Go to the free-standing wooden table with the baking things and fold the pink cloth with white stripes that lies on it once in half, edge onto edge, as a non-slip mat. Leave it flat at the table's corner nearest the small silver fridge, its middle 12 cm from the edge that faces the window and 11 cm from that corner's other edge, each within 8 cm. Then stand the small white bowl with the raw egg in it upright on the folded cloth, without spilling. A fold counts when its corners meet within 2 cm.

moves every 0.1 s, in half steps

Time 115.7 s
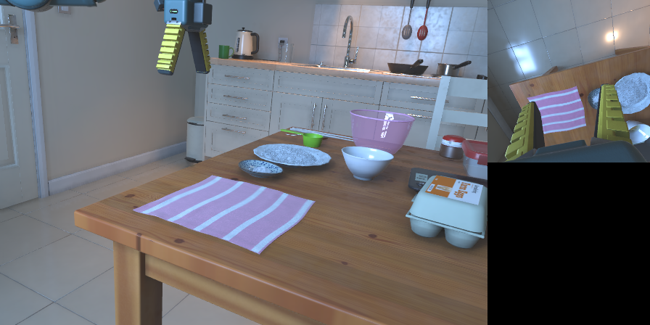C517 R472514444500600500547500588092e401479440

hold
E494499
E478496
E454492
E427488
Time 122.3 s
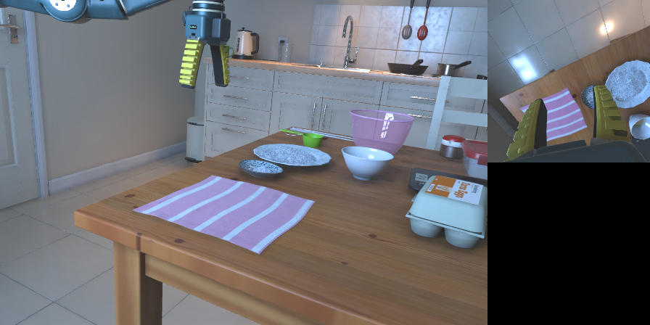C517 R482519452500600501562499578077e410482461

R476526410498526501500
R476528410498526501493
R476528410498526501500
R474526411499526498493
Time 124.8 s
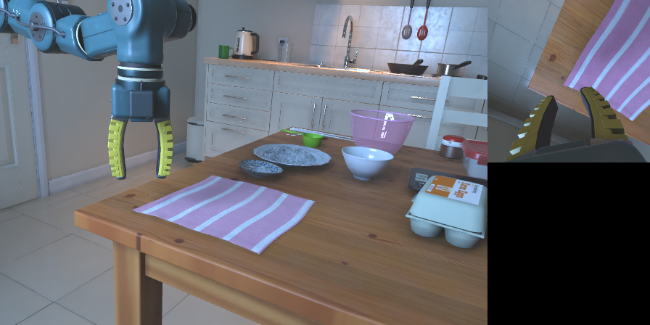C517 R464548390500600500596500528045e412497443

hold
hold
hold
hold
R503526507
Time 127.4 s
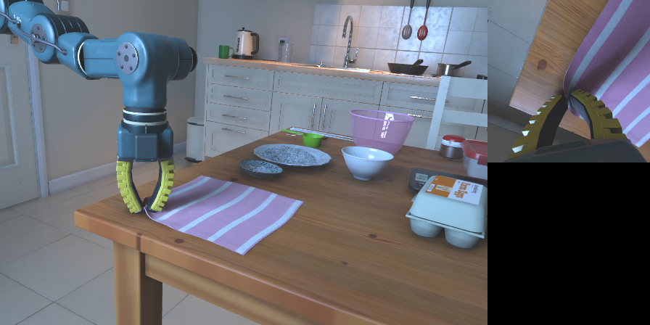C517 R465563392500600500596500528010e411502444

R498504501500500500500
R498506501
hold
hold
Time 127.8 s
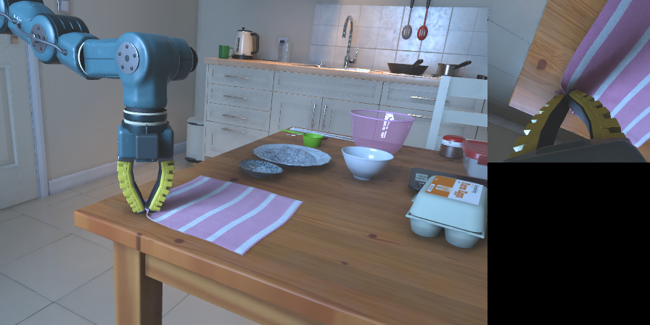C517 R465564392500600500596500528000e411502444

R498508501
hold
hold
hold
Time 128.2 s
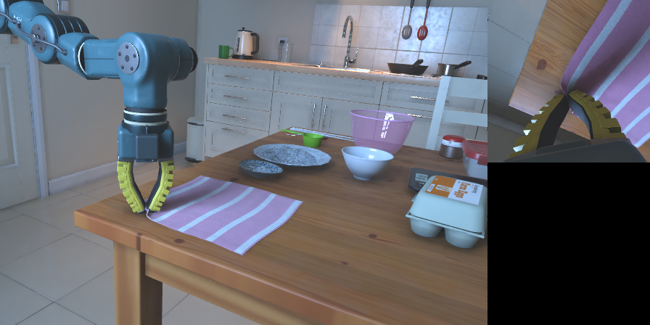C517 R465564392500600500596500528000e411502444

R503492501
R508482503
R522474505498500505500
R532472507498500510500
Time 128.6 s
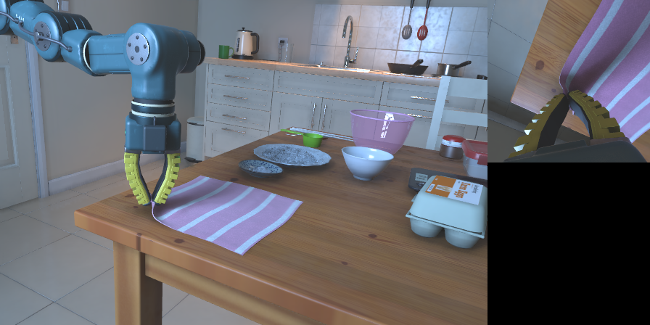C517 R467560393498600499596502528000e413501444

R539474508497500512500
R536476507498500514500
R522484505498502510500
R510494502
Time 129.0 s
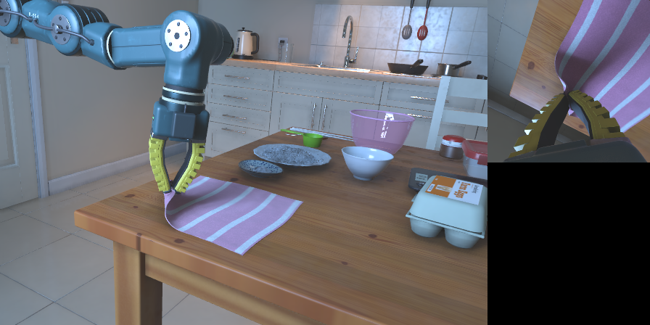C517 R475555394490599497596510528000e422497442

hold
hold
hold
hold
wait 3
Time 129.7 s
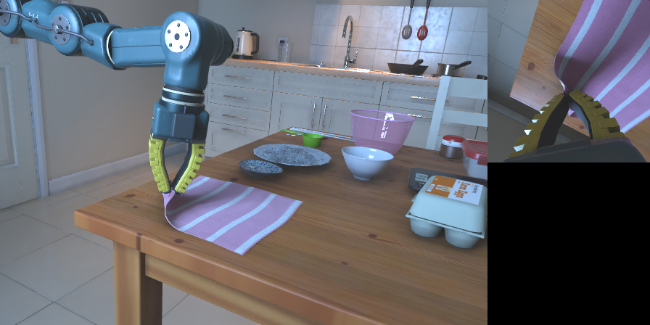C517 R475555394490599497596511527000e422497442

hold
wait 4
R520492506499496503500
R542484516498492505500
R562478520497488508500
